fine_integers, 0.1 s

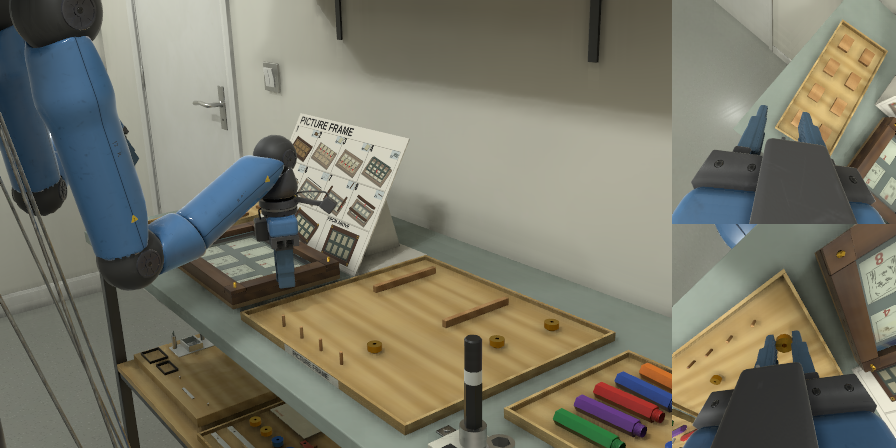R 433 -125 929, 0 -1 -100, 38 93 -1, 23. L 393 576 1034, 49 29 -82, 51 -86 0, 46. Base. Camera -209 -1311 1470, 51 80 -31, 83 -55 -5
43275,-12520,92879,6019,30776,-137,2349,39311,57580,103409,-27557,-7501,-8575,4617,0,0,0

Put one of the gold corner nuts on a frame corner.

41519,-8802,93053,3737,31201,-16,37,39308,57587,103405,-27559,-7499,-8579,4617,-2,14,2
